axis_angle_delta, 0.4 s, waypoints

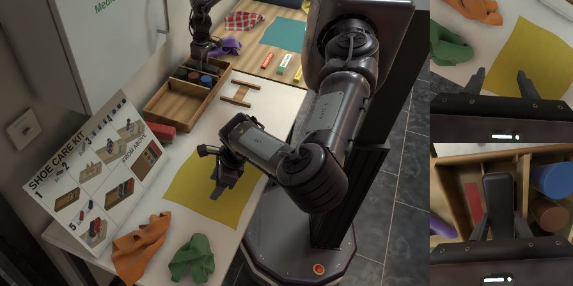R 482 -395 818, 0 0 -100, 31 95 0, 43. L 353 263 894, 34 4 -94, 10 -99 0, 59. Base. Camera 280 893 1781, 8 -67 -74, -99 -12 0

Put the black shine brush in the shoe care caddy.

right position: 0.0 0.0 -0.3; gripper: 3.6
left position: 0.0 0.0 0.0; rotation: -0.99 -0.14 0.02 0.1
base: 0.0 0.0 0.0
